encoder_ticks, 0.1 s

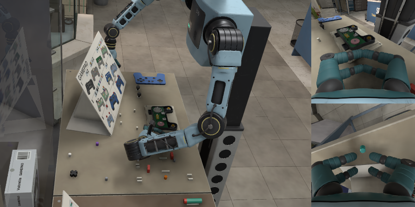R joints 60 64 -106 81 98 -38 -151, 425 -363 16, 8 23 -97, -94 33 0, 22, tips 19 -19 109, 19 19 109, -19 19 109, -19 -19 109. L joints -1 26 -25 71 90 -100 -34, 219 126 34, -56 -77 -30, -81 59 0, 0, tips 19 5 107, 19 -5 107, -19 -5 106, -19 5 106. Torso joints 892. Base. Camera 520 1326 1069, -18 -79 -58, -98 13 12
2735,2775,846,2968,3168,1617,329,22,19,-19,109,19,19,109,-19,19,109,-19,-19,109,2036,2346,1766,2859,3077,916,1657,0,19,5,107,19,-5,107,-19,-5,106,-19,5,106,892,0,0,2048

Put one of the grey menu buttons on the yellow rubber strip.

2735,2775,846,2968,3168,1617,328,22,19,-19,109,19,20,109,-19,19,109,-19,-19,110,2033,2379,1747,2938,3049,895,1685,1,19,-8,96,19,13,89,-19,11,90,-19,-11,91,892,0,0,2048
